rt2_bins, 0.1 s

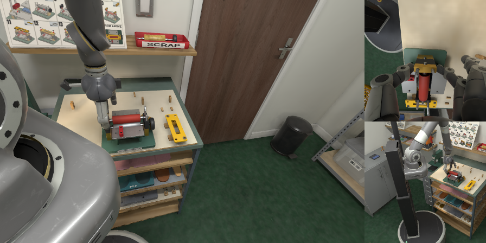R 404 227 923, 0 0 -100, 72 70 0, 51, tips 0 -39 176, 30 95 176, 0 36 178, -30 95 176. Base. Camera 65 -191 1374, 70 26 -66, 45 -88 13

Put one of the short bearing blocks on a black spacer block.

0 128 128 130 128 128 128 162 128 127 128 128 128 128 128 129 128 128 128 128 128 128 128
